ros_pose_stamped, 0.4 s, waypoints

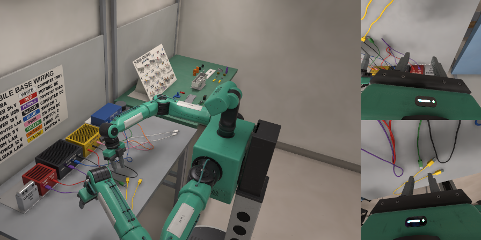R 516 153 105, -29 5 -96, -18 -98 0, 37. L 470 452 174, 38 -14 -91, 34 94 0, 60. Base. Camera -148 1190 1178, 28 -80 -53, -92 -39 9
right_pose: {position: {x: 0.5161, y: 0.1526, z: 0.1053}, orientation: {x: -0.985, y: 0.088, z: 0.149, w: 0.013}}
right_gripper: {position: 0.0372}
left_pose: {position: {x: 0.4700, y: 0.4516, z: 0.1740}, orientation: {x: 0.169, y: 0.963, z: -0.037, w: 0.206}}
left_gripper: {position: 0.0600}
base: {forward: 0.0000, left: 0.0000, turn_left: 0.000}

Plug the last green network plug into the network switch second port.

right_pose: {position: {x: 0.5149, y: 0.1541, z: 0.0612}, orientation: {x: -0.985, y: 0.088, z: 0.149, w: 0.013}}
left_pose: {position: {x: 0.4701, y: 0.4509, z: 0.1746}, orientation: {x: 0.169, y: 0.963, z: -0.037, w: 0.206}}
base: {forward: 0.0000, left: 0.0001, turn_left: 0.000}
